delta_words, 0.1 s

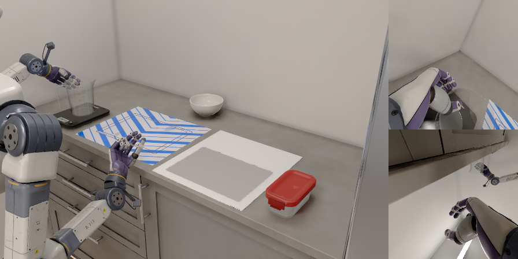R -185 592 1170, 60 -70 38, -49 6 87, 36, tips 15 22 124, 24 72 125, 6 72 126, -10 40 66, -21 39 60. L -524 574 1692, 78 61 13, 28 -16 -95, 34, tips 15 -22 124, 21 -71 125, 4 -71 125, -13 -72 122, -27 -74 109. Base. Camera 714, 0 43 90, 100 1 0

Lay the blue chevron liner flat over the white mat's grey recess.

R left 1 away 1 tipleft 1 open 1t500500500i500500500m500501500r500500499l501500499 L up 2 close 1t500499500i500500500m500500500r500500500l500500499 B500500500
